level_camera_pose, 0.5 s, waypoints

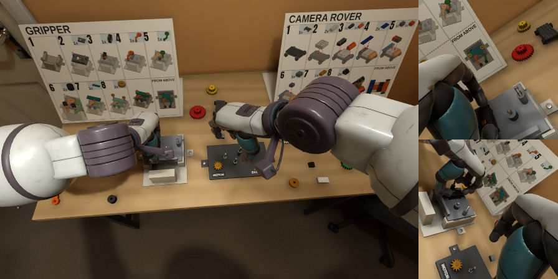R 56 451 236, 0 100 -1, -68 0 73, 45, tips 20 13 151, 21 103 152, 8 54 93. L -156 540 284, 2 100 3, 6 3 -100, 19, tips 25 -30 134, 25 -83 136, 8 -55 78. Base. Camera 601, 0 87 49, 100 0 0
R514613309500600499432500573045t500500500i500500500m500500500 L461635321502600503506503400019t500500500i500500500m500500500 B500500500

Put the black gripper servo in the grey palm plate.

R514613309500600499432500573044 L461637321502600503506503400004t499490496i502512495m500500501
